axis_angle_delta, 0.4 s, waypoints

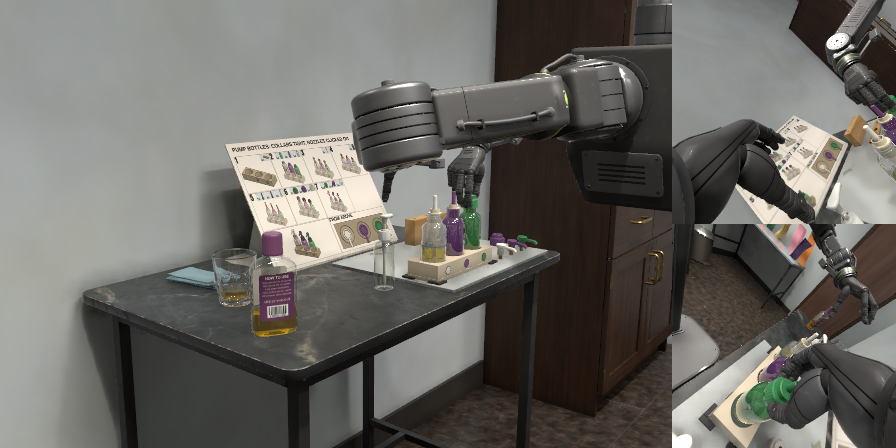R 442 -127 144, 0 -1 -100, -12 99 -1, 25, tips 12 20 104, 19 57 104, 5 58 104, -8 33 53, -18 33 48. L 475 136 220, 48 -43 -77, -57 51 -64, 80, tips 13 7 104, 18 -86 105, 3 -85 106, -11 -86 103, -24 -86 87. Base. Camera -310 1153 397, 65 -73 -20, -75 -66 -1

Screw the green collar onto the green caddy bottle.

right position: -0.1 0.0 -0.3; rotation: -0.01 0.00 -1.00 45.2; gripper: 0.8; thumb: 0.7 3.9 -1.9; index: -0.2 -1.9 -0.6; middle: -0.1 -2.1 -0.8; ring: 0.0 0.0 -0.2; little: 0.1 0.0 -0.3
left position: 0.0 0.0 0.0; rotation: -0.96 -0.27 -0.03 0.1; gripper: 8.0; thumb: 0.1 0.0 0.0; index: 0.0 0.0 0.0; middle: 0.0 0.0 0.0; ring: 0.0 0.0 0.0; little: 0.0 0.0 0.0
base: 0.0 0.0 0.0
